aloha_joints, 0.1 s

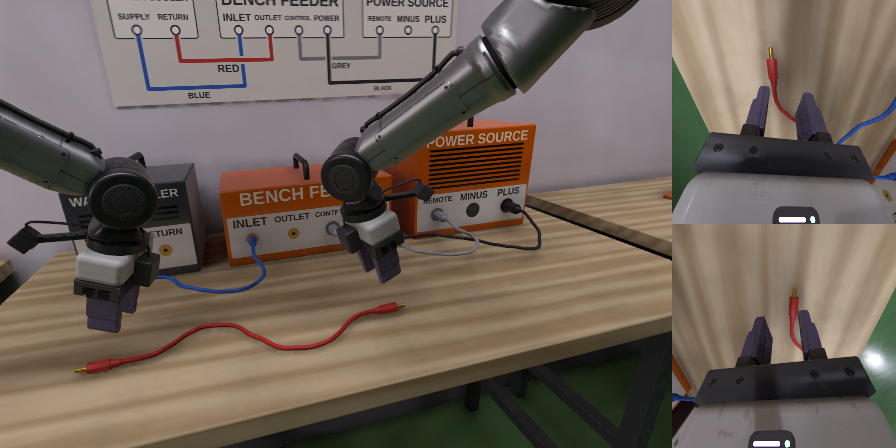R joints -34 9 -38 86 -33 -65 132, 30 -136 83, 7 -28 -96, -98 -22 0, 35. L joints -22 35 -60 91 -15 -65 152, 28 256 81, 6 28 -96, 98 -22 0, 35. Torso joints 775. Base. Camera -475 70 351, 91 -24 -34, -27 -96 -4
[-0.378, 0.605, -1.054, 1.584, -0.257, -1.139, 2.650, 0.37, -0.590, 0.158, -0.661, 1.505, -0.568, -1.139, 2.297, 0.37, 0.775, 0.000, 0.000, 0.000]

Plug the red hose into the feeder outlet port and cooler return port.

[-0.409, 0.590, -1.011, 1.542, -0.260, -1.101, 2.692, 0.37, -0.590, 0.117, -0.644, 1.449, -0.590, -1.121, 2.363, 0.48, 0.774, 0.000, 0.000, 0.000]
